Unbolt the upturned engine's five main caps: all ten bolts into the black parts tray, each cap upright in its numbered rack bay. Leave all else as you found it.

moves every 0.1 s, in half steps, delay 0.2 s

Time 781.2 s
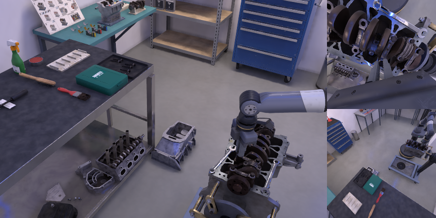C536 R575714468501600500544500410013e655633455

R500498500500392500500
R500498500500390500500
R500498500498392500500
R500498500498392500500
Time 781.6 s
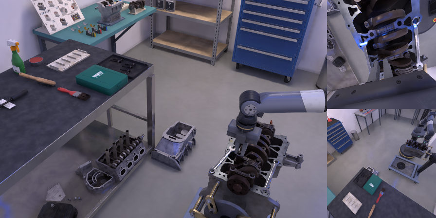C536 R575713468501600500595500469013e655633454

R500498500500390502500
R502498500500392502500
R502496500500394500500
R502496500500392500500
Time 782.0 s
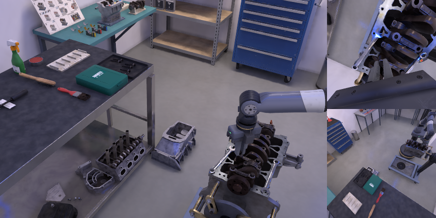C536 R575713468500600500583499555013e655633454

R502496500498398500500
R502496500498436500500
hold
hold
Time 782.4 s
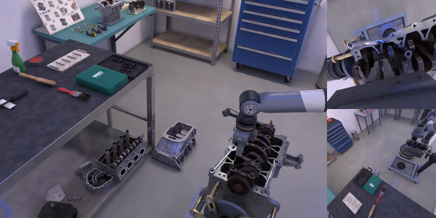C536 R575713468501600500540500592013e655633454

hold
R502496500500500500515
R502496500500500500509
hold
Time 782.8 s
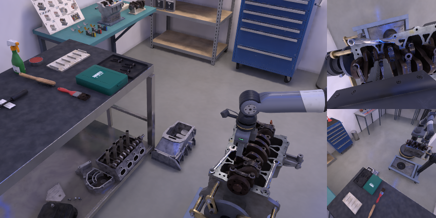C536 R575713468500600500538500592022e655633454

hold
R504500501500524502500
R504500501500566502500
R502498500500596500500
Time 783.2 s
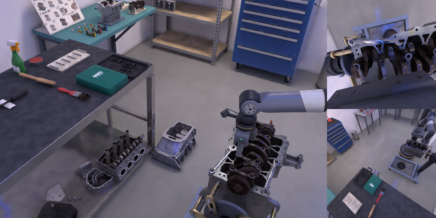C536 R575713468500600500551500586022e655633454

R502498500500606500500
R502498500500608500500
R504498501500608500500
R504500501500608500500
